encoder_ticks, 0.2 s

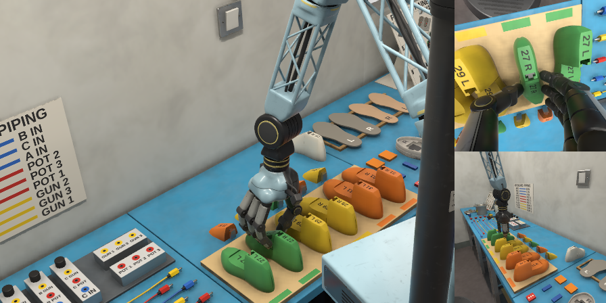R joints 3 37 18 130 -15 14 -63, 528 144 79, -1 13 -99, 2 99 13, 34, tips 0 -24 176, 30 26 182, 0 33 181, -30 44 178. Torso joints 529. Camera -557 700 1067, 78 -33 -53, -44 -89 -9
2081,2471,2255,3524,1883,2210,1329,34,0,-24,176,30,26,182,0,33,181,-30,44,178,529

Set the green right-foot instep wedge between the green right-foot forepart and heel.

2077,2477,2250,3523,1881,2205,1330,19,0,-6,169,30,13,179,0,19,178,-30,44,178,529
